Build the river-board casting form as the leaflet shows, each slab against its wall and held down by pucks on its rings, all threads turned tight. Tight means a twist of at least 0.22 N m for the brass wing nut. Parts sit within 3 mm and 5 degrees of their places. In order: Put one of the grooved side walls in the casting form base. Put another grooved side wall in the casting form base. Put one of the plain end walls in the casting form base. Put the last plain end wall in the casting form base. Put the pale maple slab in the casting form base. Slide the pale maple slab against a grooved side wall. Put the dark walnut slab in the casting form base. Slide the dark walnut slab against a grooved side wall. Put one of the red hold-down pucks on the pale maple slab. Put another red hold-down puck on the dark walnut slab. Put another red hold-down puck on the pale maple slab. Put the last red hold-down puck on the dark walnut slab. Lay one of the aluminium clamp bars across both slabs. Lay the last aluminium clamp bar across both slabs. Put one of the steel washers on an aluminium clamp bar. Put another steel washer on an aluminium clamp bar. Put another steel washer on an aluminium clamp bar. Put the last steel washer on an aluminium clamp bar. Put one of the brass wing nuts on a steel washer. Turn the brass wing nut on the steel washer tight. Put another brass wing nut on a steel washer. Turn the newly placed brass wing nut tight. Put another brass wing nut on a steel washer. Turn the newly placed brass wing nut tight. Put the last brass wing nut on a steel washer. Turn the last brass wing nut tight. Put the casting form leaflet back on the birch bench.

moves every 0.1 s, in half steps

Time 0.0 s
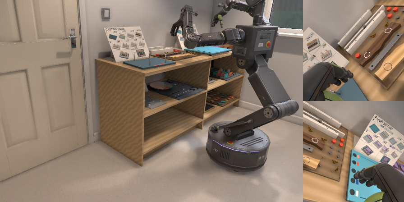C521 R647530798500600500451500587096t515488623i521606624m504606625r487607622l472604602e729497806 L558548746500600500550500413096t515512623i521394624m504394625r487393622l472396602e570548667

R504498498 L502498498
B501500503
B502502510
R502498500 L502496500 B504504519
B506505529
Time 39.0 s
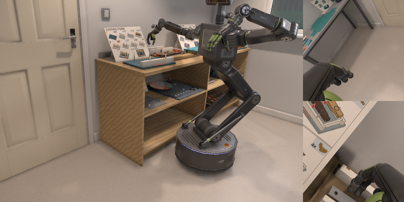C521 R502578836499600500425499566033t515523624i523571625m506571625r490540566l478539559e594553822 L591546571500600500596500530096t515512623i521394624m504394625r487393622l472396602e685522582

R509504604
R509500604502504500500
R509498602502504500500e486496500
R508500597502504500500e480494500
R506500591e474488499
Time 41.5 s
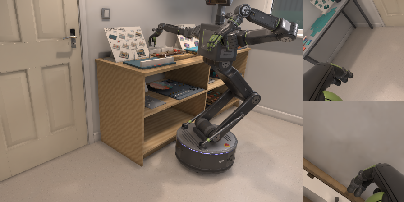C521 R506589877499600501428499569033t515523624i523571625m506571625r490540566l478539559e589550822 L591546572500600500596500530096t515512623i521394624m504394625r487393622l472396602e685522582

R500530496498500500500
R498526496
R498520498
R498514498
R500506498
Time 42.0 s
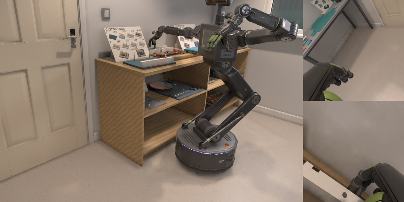C521 R506596877500600500428500569033t515523624i523571625m506571625r490540566l478539559e590551822 L591546572500600500596500530096t515512623i521394624m504394625r487393622l472396602e685522582

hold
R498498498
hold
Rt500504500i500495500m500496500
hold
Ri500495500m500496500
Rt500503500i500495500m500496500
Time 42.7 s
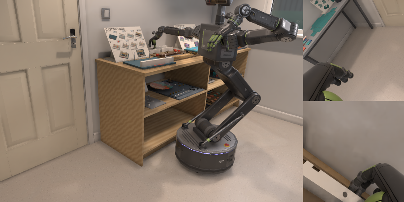C521 R506596877499600500428500569026t515526624i524567625m506568625r490540566l478539559e590551822 L591546572500600500596500530096t515512623i521394624m504394625r487393622l472396602e685522582

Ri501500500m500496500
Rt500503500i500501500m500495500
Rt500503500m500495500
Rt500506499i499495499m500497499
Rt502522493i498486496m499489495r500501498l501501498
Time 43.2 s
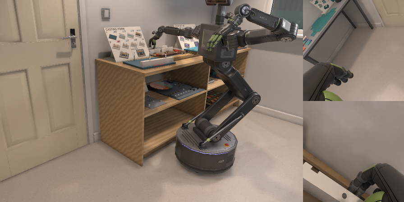C521 R506596877499600500428500569021t515528624i523565625m506564626r490540566l478539559e590551822 L591546572500600500596500530096t515512623i521394624m504394625r487393622l472396602e685522582

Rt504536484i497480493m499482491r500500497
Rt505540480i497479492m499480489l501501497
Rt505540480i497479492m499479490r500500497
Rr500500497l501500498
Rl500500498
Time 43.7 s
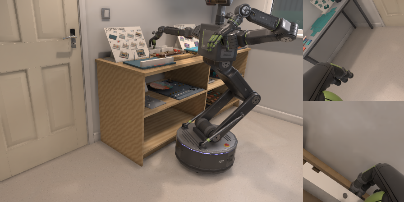C521 R506596877499600500428500569018t514531624i521563625m505563625r490540562l479540556e590551822 L591546572500600500596500530096t515512623i521394624m504394625r487393622l472396602e685522582

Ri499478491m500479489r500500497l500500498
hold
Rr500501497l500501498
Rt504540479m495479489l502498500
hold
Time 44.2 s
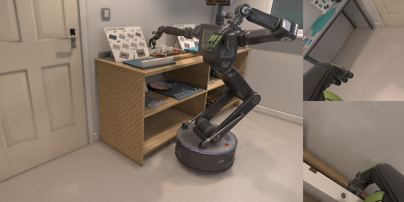C521 R506596877499600500428500569017t515530624i526562625m506563625r490541558l479539553e590551822 L591546572500600500596500530096t515512623i521394624m504394625r487393622l472396602e685522582

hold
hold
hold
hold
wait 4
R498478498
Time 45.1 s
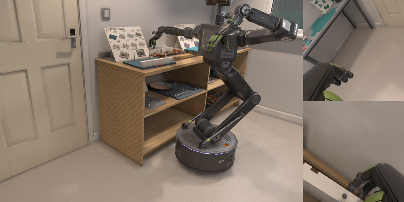C521 R506596877500600500428500569017t515530624i525562625m501563625r490541558l480538554e590551822 L591546572500600500596500530096t515512623i521394624m504394625r487393622l472396602e685522582

R500456498
R499436492502496500500
R502426482502492500500e500502500
R508440461502482500500
R514464443502470498500
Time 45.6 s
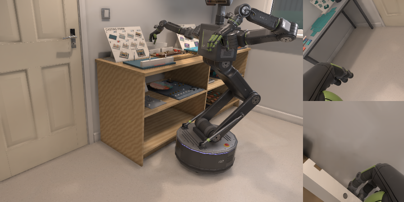C521 R508581871499600500421499561017t516530624i525562625m500562625r490541558l480538554e591552822 L591546571500600500596500530096t515512623i521394624m504394625r487393622l472396602e685522582

R519480434500464498500
R520482430500462498500
R518482428500462498500e533524496
R518482428500462500500e525526495
R516480425500462500500
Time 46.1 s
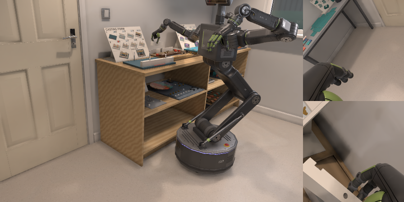C521 R513577854499600500406499534017t516530624i525562625m500562625r490541558l480538554e600558822 L591546572500600500596500530096t515512623i521394624m504394625r487393622l472396602e685522582

R516478425500462498500
R516478427500462498500
R514478427500462498500
R512478427500462498500e504506498
R510476429500462500500e498508498
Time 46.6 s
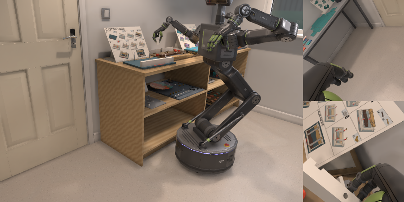C521 R518571833499600501400499496017t516530624i525562625m500562625r490541558l480538554e604560821 L591546572500600500596500530096t515512623i521394624m504394625r487393622l472396602e685522582

R508476428500462500500e496504500
R506476430500462500500e494498501
R503478432500462498500e488492503
R501478432500462498500e484492502
R499480434500462500500
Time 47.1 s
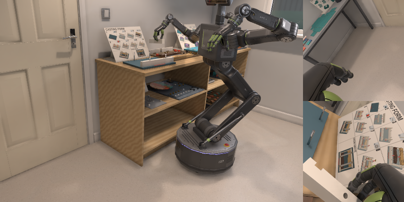C521 R519566815499600500408499461017t516530624i525562625m500562625r490541558l480538554e602560821 L591546571500600500596500530096t515512623i521394624m504394625r487393622l472396602e685522582

R497480437500462500500
R493480439500462500500
R492482441500464500500
R490484443502464500500
R486486444502462500500
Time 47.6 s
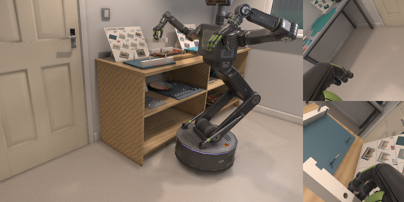C521 R517562799499600500428500431017t517529624i525562625m500562625r490541558l480538554e595555822 L591546571500600500596500530096t515512623i521394624m504394625r487393622l472396602e685522582

R484488444500462500500
R482488446500464500500
R480488447500464500500
R477492449500462502500
R477494449500462502500l499500501
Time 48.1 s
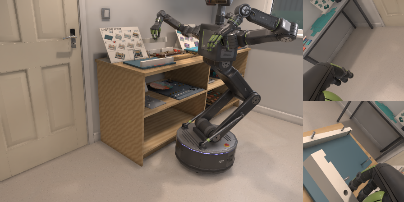C521 R512560785499600500456500410016t523530624i525563625m501557624r490541558l480538554e585547822 L591546571500600500596500530096t515512623i521394624m504394625r487393622l472396602e685522582

R475494449500462500500m504485491
R473494451502462500500t497541479
R471496455502462502500
R471498455500462502500l501500500
R471500457498462500500
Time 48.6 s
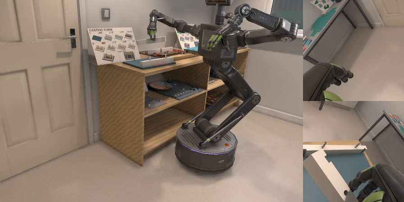C521 R506560773499600500487500401016t522529624i525563625m500558624r490541558l478538555e571537818 L591546571500600500596500530096t515512623i521394624m504394625r487393622l472396602e685522582

R468500458500462500500e449460472
R468500458500462502500
R466500458500462502500
R466504458502462502500
R466502460502462502500
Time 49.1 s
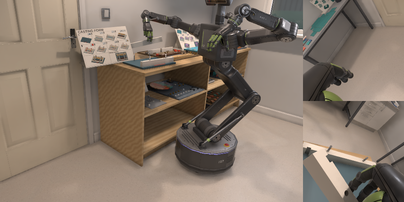C521 R496561761499600500526501403016t522529624i525563625m500558624r490541558l479538554e556528808 L591546571500600500596500530096t515512623i521394624m504394625r487393622l472396602e685522582

R466502462500462502500
R464506462500464502500
R464506462500464502500
R463506466502464502500
R467506468502468502500
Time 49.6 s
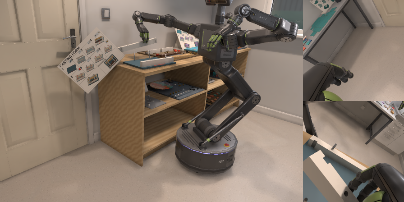C521 R486563751499600500557501418016t521529624i525563625m500559624r490541558l479538554e540524792 L591546571500600500596500530096t515512623i521394624m504394625r487393622l472396602e685522582

R477514475500476500500
R485520486500484500500e477502467
R492522495500492502500e488502485
R498518498e494504497
Re500506504
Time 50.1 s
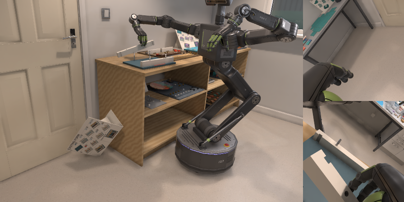C521 R483569748499600501566501425016t521530624i525563625m500559624r490541558l479538554e534525784 L591546571500600500596500530096t515512623i521394624m504394625r487393622l472396602e685522582

hold
hold
hold
hold
hold
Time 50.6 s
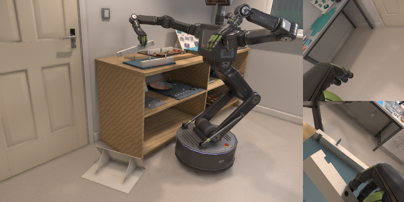C521 R483569748499600501566501424016t521530624i525563625m500559624r490541558l479538554e534526784 L591547571500600500596500530096t515512623i521394624m504394625r487393622l472396602e685522582

R504496504
hold
hold
hold
R500480500
